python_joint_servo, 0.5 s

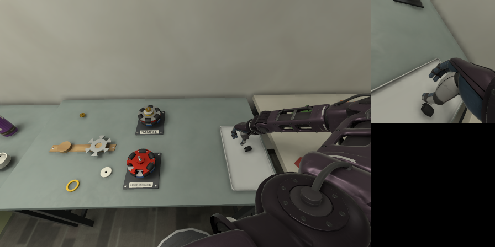R joints 66 89 -111 96 60 -20 37, 344 -462 80, -17 3 -98, 98 -12 -18, 36, tips 13 15 105, 20 64 106, 5 64 105, -8 34 55, -18 33 50. Torso joints 753. Base. Head -31 50. Camera 116 -43 689, 55 -33 -77, -51 -86 0
arm.servo_j([1.149, 1.553, -1.945, 1.683, 1.055, -0.356, 0.646])
arm.gripper.move(0.036)
arm.move_thumb(0.013, 0.015, 0.105)
arm.move_index(0.020, 0.064, 0.106)
arm.move_middle(0.005, 0.064, 0.105)
arm.move_ring(-0.008, 0.034, 0.055)
arm.move_little(-0.018, 0.033, 0.050)
torso.move(0.753)
base.move(0.000, 0.000, 0.000)
head.move(-0.537, 0.874)

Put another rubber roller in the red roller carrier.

arm.servo_j([1.058, 1.536, -2.000, 1.503, 1.370, -0.217, 0.365])
arm.move_thumb(0.013, 0.014, 0.105)
